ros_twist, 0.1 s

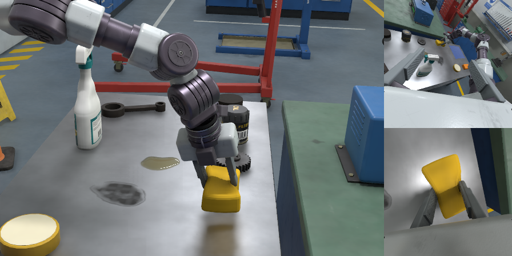R 402 -710 70, 36 2 -93, 62 -75 23, 49. L 320 -84 451, 15 -95 -29, -91 -25 33, 104. Camera -240 -1372 601, 59 70 -41, 77 -64 3

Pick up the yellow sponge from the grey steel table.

right_twist: {linear: {x: 0.038, y: 0.213, z: 0.006}, angular: {x: 0.00, y: -0.02, z: 0.20}}
right_gripper: {position: 0.048}
left_twist: {linear: {x: 0.000, y: 0.000, z: 0.000}, angular: {x: 0.00, y: 0.00, z: 0.00}}
left_gripper: {position: 0.104}
